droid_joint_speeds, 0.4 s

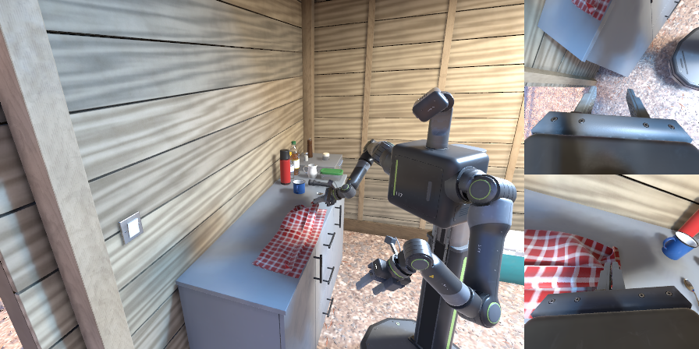R joints -59 63 124 -35 -60 99, 210 -605 81, 56 -70 -44, -63 -71 32, 2. L joints 21 20 121 51 -106 -77, 495 176 162, 32 -49 -81, -85 21 -48, 55. Torso joints 772. Camera 1047 769 830, -33 -88 -34, -93 37 -6

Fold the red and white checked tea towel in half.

[0.02, -0.61, -0.44, -1.05, 0.54, 0.56, 1.00, 0.00, -0.01, -0.01, -0.01, -0.01, 0.00, 0.50, 0.000]
